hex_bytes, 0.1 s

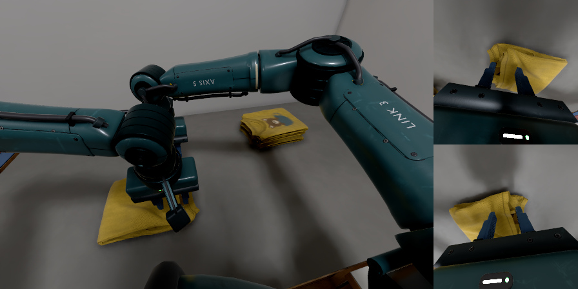R -129 330 334, -1 100 -1, 97 1 25, 43. L -95 330 215, -5 98 20, -97 0 -25, 42. Base. Head -14 39. Camera 1194, 0 63 78, 100 0 0

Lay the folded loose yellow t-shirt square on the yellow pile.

8008008008008008009D18008008008008008009DB800800800800800
